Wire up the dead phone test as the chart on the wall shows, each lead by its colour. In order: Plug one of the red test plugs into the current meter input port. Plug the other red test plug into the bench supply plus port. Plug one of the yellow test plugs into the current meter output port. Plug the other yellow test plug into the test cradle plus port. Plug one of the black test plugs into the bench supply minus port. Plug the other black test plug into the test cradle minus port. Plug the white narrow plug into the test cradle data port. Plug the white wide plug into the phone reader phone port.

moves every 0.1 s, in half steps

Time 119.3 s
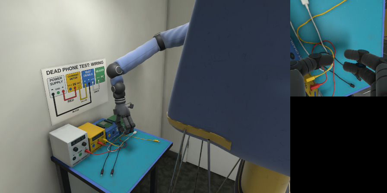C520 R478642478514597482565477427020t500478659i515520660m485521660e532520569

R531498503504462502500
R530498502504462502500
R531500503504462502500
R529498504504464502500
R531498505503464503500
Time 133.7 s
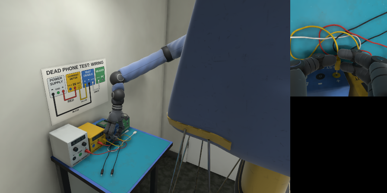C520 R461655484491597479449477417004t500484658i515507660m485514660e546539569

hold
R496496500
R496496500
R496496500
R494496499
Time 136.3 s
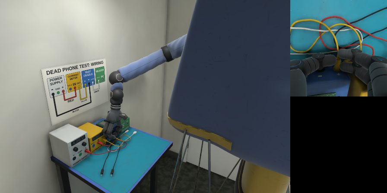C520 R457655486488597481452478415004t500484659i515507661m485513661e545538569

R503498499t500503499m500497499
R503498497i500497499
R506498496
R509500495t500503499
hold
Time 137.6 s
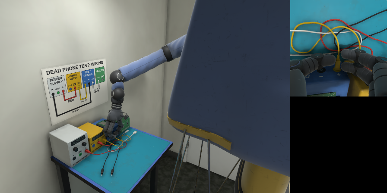C520 R458654486488597481452478415011t500482659i515514660m485516660e546538570

R510476498m500505500
R513474495
R514474493
R511484494e508488506
hold
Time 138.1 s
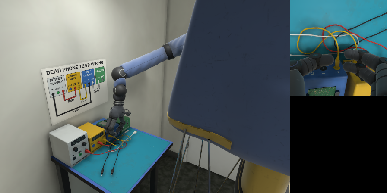C520 R462648485488597481452478415020t500478659i515521660m485521660e548535571

hold
hold
R500494496500490500500
R501492492500482500500
R503490488503478499500
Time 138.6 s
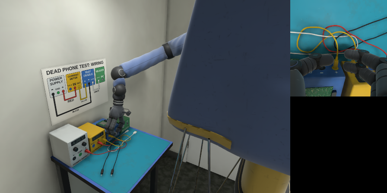C520 R462648484490597480459478412020t500478659i515521660m485521660e547534571

R505488485503476499500
R504486482503474499500
R505486478501472498500
R504486476501470498500
R503488473503470499500
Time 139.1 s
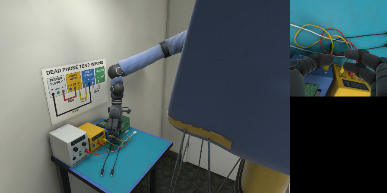C520 R463645480495598480480479404020t500478659i515521660m485521660e541531570

R501488470503468499500e462484487
R500488467503468499500
R500490465503466499500
R501490463503466499500
R497492462503464499500
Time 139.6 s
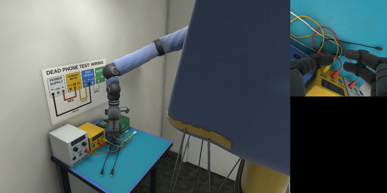C520 R463642471502598482513481403020t500478659i515521660m485521660e530528565

R496494459503464499500
R495496456504464502500
R495494456504464502500
R494494454503462499500e445488467
R492496450503462499500e440482462
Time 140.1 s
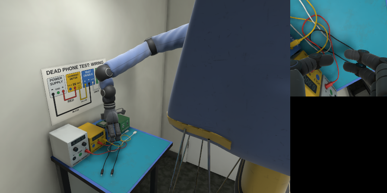C520 R462642460507599485546484413020t500478659i515521660m485521660e516526557

R490498449502462501500e431460458
R489502451504462502500e432456456
R487504457504462502500
R488506458502462501500
R491506457502462501500
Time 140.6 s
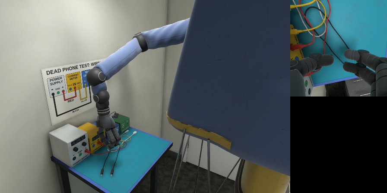C520 R459643448510599491574486434020t500478659i515521660m485521660e500519545

R493504457501464503500
R489506456501464503500
R489508456501464503500e457494454
R489510460501466503500
R490512465501466503500
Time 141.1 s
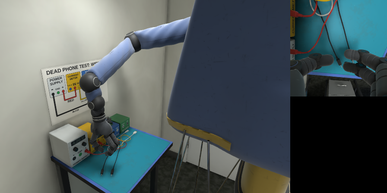C520 R456646438511599495592488462020t500478659i515521660m485521660e489518533

R490516469501466503500
R493520471501468503500
R494522473501470503500
R495522478501470503500
R496522480501472503500
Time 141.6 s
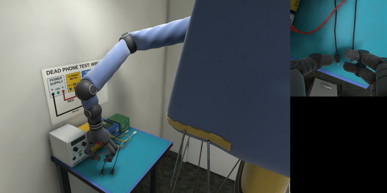C520 R454652431510600499599490490020t500478659i515521660m485521660e482520523

R497520481501474503500
R498520486501476503500
R500518489501478503500
R501518492499480502500
R501516494500486500500e506522496
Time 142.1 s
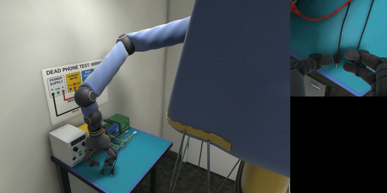C520 R454658429508600501599492511020t500478659i515521660m485521660e479521518

R500512496500494500500
R502510496
hold
R501500498
hold
hold
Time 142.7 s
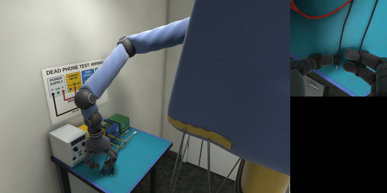C520 R454660429508600501599492512020t500478659i515521660m485521660e480525518

R499506497
R499514497
R500518496
R500516496
R500512496
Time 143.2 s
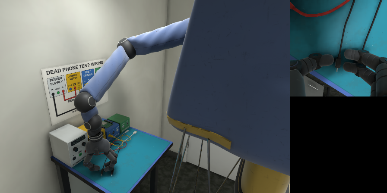C520 R454663428509600501599491512020t500478659i515521660m485521660e481527516

R499508497
hold
hold
Rt500506500i500496500m500495500
Rt500507500i500495500
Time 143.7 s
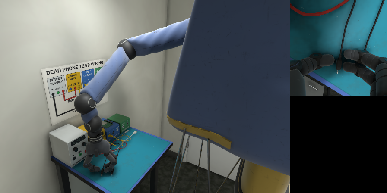C520 R453664428508600501599492512015t500481659i515519660m485519660e481528516

Ri500495500m500495500
Rt500503500i500495500m500495500
Rt500502500i500495500m500495500
Rt500498500i500495500m500499500
Ri500495500
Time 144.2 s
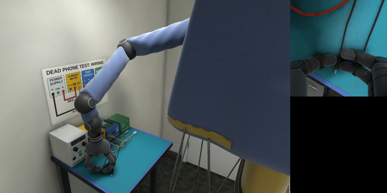C520 R453664428508600501599492512007t500484659i515512661m485514661e481528516

Ri500494499m500501499
Ri500494499
Ri500494500
Ri500495500
Rt500503499i500499499m500498499
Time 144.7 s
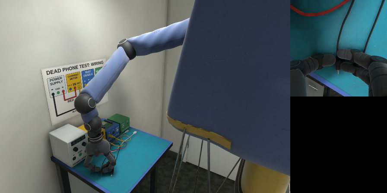C520 R453664428508600501599492512006t500482659i515506661m485515660e481528516

Rt500505498i500499498m500496499
R501500498500498504500t500506498i500498498
R502500496501498507500i500497498
R503500497500500509500
R502502496499500508500m500496498
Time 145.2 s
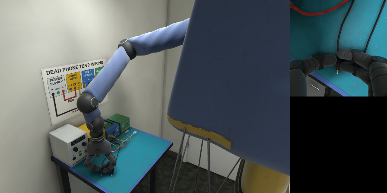C520 R453664428504600501599496513004t500484659i515507660m485515660e481528517

R503502497
hold
hold
R501496498
R501490498
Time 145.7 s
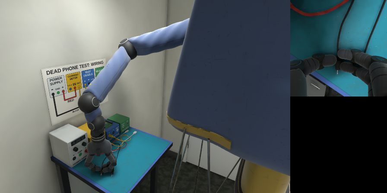C520 R453664428503600500599497513004t500484659i515507660m485514660e482528518

R501484498
R499480497
R499480497
R499480497
hold
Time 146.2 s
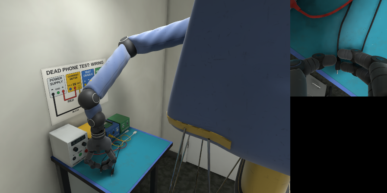C520 R453660428502600500599498513004t500484659i515507660m485514660e482525519

hold
hold
R501498498
R501498498500502500500
R501496498502510501500
R500494496502518501500
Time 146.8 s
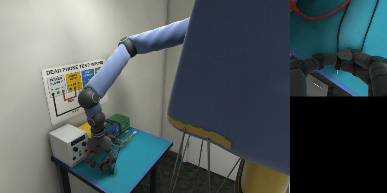C520 R453659428502600501600498508004t500484659i515507660m485514660e482525520

R498494495500522500500
R500494496500524500500
R497492497500524500500
R496488494500526500500
R496488494502528501500
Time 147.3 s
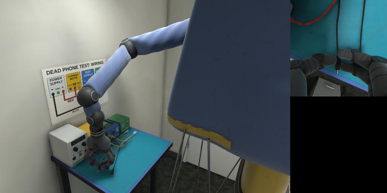C520 R453657428502600500599498488004t500484659i515507660m485514660e483527520

R496490494502530501500
R494490495500532500500
R492490494501532498500
R490490493501532498500
R486490492500534500500
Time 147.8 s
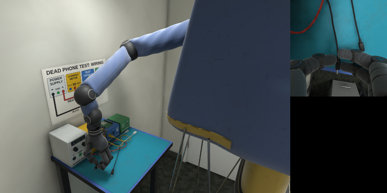C520 R450655427503600500590498457004t500484659i515507660m485514660e484529520

R485488493502534501500e496500498
R487490494502534501500e486480492
R485492493502536501500e483468490
R483492494500536500500
R484494493500536500500
